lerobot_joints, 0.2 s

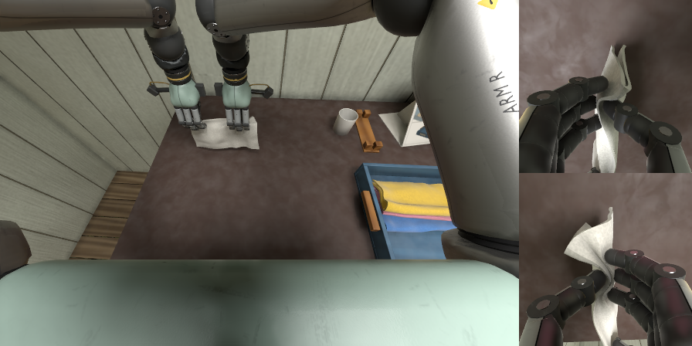R joints 118 -6 -119 72 -68 35 -8, 568 61 954, 1 0 -100, -100 5 -1, 6, tips 0 -8 143, 23 8 145, 0 15 147, -23 8 145. L joints 120 30 -121 94 -73 24 -32, 573 202 952, 1 0 -100, 100 -5 1, 4, tips 0 6 143, 23 -7 145, 0 -15 147, -23 -7 145. Torso joints 656. Base. Head 0 58. Camera 125 2 1368, 53 0 -85, 0 -100 0
{"right_j1.pos": 118.2, "right_j2.pos": -6.3, "right_j3.pos": -118.5, "right_j4.pos": 72.4, "right_j5.pos": -67.7, "right_j6.pos": 35.4, "right_j7.pos": -8.2, "right_grip.pos": 4, "right_thumb_x.pos": 0.0, "right_thumb_y.pos": -8.4, "right_thumb_z.pos": 143.3, "right_index_x.pos": 23.0, "right_index_y.pos": 8.4, "right_index_z.pos": 145.0, "right_middle_x.pos": 0.0, "right_middle_y.pos": 14.9, "right_middle_z.pos": 147.0, "right_ring_x.pos": -23.0, "right_ring_y.pos": 7.9, "right_ring_z.pos": 144.7, "left_j1.pos": 120.5, "left_j2.pos": 30.0, "left_j3.pos": -120.9, "left_j4.pos": 93.7, "left_j5.pos": -73.4, "left_j6.pos": 24.2, "left_j7.pos": -32.4, "left_grip.pos": 3, "left_thumb_x.pos": 0.0, "left_thumb_y.pos": 6.4, "left_thumb_z.pos": 143.0, "left_index_x.pos": 23.0, "left_index_y.pos": -6.5, "left_index_z.pos": 144.5, "left_middle_x.pos": 0.0, "left_middle_y.pos": -15.2, "left_middle_z.pos": 147.4, "left_ring_x.pos": -23.0, "left_ring_y.pos": -6.9, "left_ring_z.pos": 145.1, "t1.pos": 655.9, "forward.pos": 0.0, "left.pos": 0.0, "turn_left.pos": 0.0, "pan.pos": 0.0, "tilt.pos": 58.1}

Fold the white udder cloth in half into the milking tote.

{"right_j1.pos": 120.4, "right_j2.pos": -2.0, "right_j3.pos": -116.8, "right_j4.pos": 78.9, "right_j5.pos": -67.9, "right_j6.pos": 32.0, "right_j7.pos": -6.4, "right_grip.pos": 0, "right_thumb_x.pos": 0.0, "right_thumb_y.pos": -1.4, "right_thumb_z.pos": 140.1, "right_index_x.pos": 23.0, "right_index_y.pos": 6.7, "right_index_z.pos": 144.4, "right_middle_x.pos": 0.0, "right_middle_y.pos": 7.7, "right_middle_z.pos": 144.6, "right_ring_x.pos": -23.0, "right_ring_y.pos": 8.0, "right_ring_z.pos": 144.2, "left_j1.pos": 121.7, "left_j2.pos": 29.6, "left_j3.pos": -118.8, "left_j4.pos": 96.3, "left_j5.pos": -73.6, "left_j6.pos": 22.7, "left_j7.pos": -29.0, "left_grip.pos": 0, "left_thumb_x.pos": 0.0, "left_thumb_y.pos": 0.6, "left_thumb_z.pos": 140.6, "left_index_x.pos": 23.0, "left_index_y.pos": -6.1, "left_index_z.pos": 144.4, "left_middle_x.pos": 0.0, "left_middle_y.pos": -6.1, "left_middle_z.pos": 144.4, "left_ring_x.pos": -23.0, "left_ring_y.pos": -5.3, "left_ring_z.pos": 144.4, "t1.pos": 655.8, "forward.pos": -0.1, "left.pos": -0.2, "turn_left.pos": 0.0, "pan.pos": 0.0, "tilt.pos": 58.1}
